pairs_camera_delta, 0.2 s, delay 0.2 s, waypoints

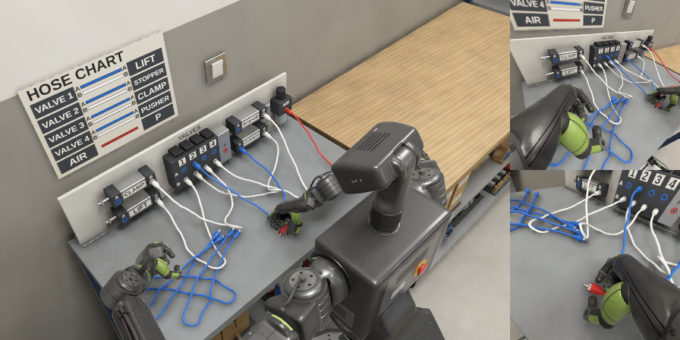R 85 198 1440, -18 91 37, -86 -33 38, 14, tips 17 26 107, 17 67 108, 6 43 73, -10 40 66, -21 39 59. L -194 233 1152, 62 30 72, 46 61 -65, 14, tips 17 -26 106, 17 -67 107, 6 -44 75, -10 -40 66, -21 -39 59. Base. Camera 1147, -4 -71 -70

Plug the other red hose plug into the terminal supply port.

R: position x=+0 y=+1 z=+1 rotation rx=-0.2 ry=+0.1 rz=+0.0 grip=-9 thumb thumb_x=+0 thumb_y=+5 thumb_z=+0 index index_x=+1 index_y=-9 index_z=+0 middle middle_x=-1 middle_y=+1 middle_z=+1 ring ring_x=+0 ring_y=+0 ring_z=+0 little little_x=+0 little_y=+0 little_z=+0 | L: position x=+0 y=+0 z=+0 grip=+1 thumb thumb_x=+0 thumb_y=+0 thumb_z=-1 index index_x=-1 index_y=+0 index_z=+0 middle middle_x=+0 middle_y=+0 middle_z=+0 ring ring_x=+0 ring_y=+0 ring_z=+0 little little_x=+0 little_y=+0 little_z=+0 | base forward=+0 left=+0 turn_left=+0.1
